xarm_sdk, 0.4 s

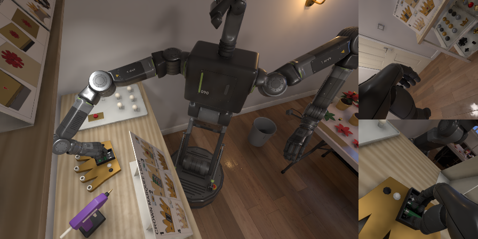R 404 -472 60, 0 0 -100, -71 70 0, 14, tips 15 33 125, 25 62 126, 6 63 126, -10 43 56, -22 42 51. L 113 434 162, 36 27 -89, -77 63 -11, 60, tips 15 -9 124, 21 -84 125, 4 -84 125, -12 -85 122, -27 -84 111. Base. Camera 720 31 896, -63 -18 -75, -33 94 5
right.set_servo_cartesian([404.5, -471.8, 59.5, -179.8, -0.1, -134.7])
right.set_gripper_position(128)
right.move_thumb(15.1, 33.1, 124.6)
right.move_index(24.7, 62.2, 125.8)
right.move_middle(6.2, 62.9, 125.8)
right.move_ring(-9.8, 42.7, 55.5)
right.move_little(-22.1, 41.9, 50.7)
left.set_servo_cartesian([113.0, 433.8, 162.2, -172.8, 25.7, -126.2])
left.set_gripper_position(532)
left.move_thumb(15.3, -9.3, 124.4)
left.move_index(21.0, -84.5, 125.4)
left.move_middle(4.1, -84.2, 125.1)
left.move_ring(-12.4, -85.1, 121.6)
left.move_little(-26.6, -83.6, 110.7)
base.move(0.0, 0.0, 0.0)

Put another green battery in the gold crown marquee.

right.set_servo_cartesian([405.5, -472.0, 61.5, -179.9, -0.1, -134.8])
right.set_gripper_position(140)
right.move_thumb(15.2, 32.0, 124.7)
right.move_index(23.7, 62.2, 125.8)
right.move_middle(6.1, 61.9, 125.8)
right.move_ring(-9.8, 40.3, 63.5)
right.move_little(-20.9, 39.5, 57.4)
left.set_servo_cartesian([113.2, 433.7, 162.2, -172.7, 25.6, -126.1])
left.move_thumb(15.4, -9.0, 124.4)
left.move_index(21.0, -84.1, 125.6)
left.move_middle(4.1, -84.0, 124.8)
left.move_ring(-12.4, -85.8, 121.6)
left.move_little(-27.5, -86.8, 109.2)
